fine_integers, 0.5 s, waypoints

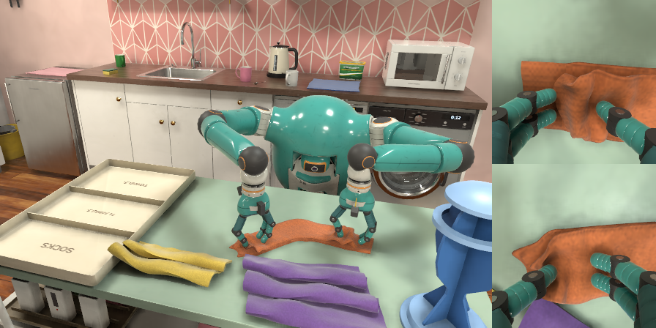R 637 -107 821, -2 1 -100, -72 70 2, 34, tips 0 -26 146, 12 25 146, -12 25 146. L 542 151 822, 0 2 -100, -12 -99 -2, 40, tips 0 31 146, 12 -26 147, -12 -26 147. Base. Camera 1424 94 1408, -88 -25 -41, -28 96 1
63654,-10692,82107,12159,-28845,-299,3365,0,-2597,14556,1151,2463,14631,-1152,2494,14642,54185,15138,82228,-31146,1851,79,3996,0,3137,14558,1151,-2571,14657,-1151,-2566,14655,0,0,0

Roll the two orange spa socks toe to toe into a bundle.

64205,-11158,82107,12164,-28846,-287,5713,0,-3856,14555,1151,3563,14631,-1152,3594,14642,54211,15770,82228,-31141,1859,88,5928,0,3937,14559,1151,-3771,14657,-1152,-3766,14655,-46,-5,-1
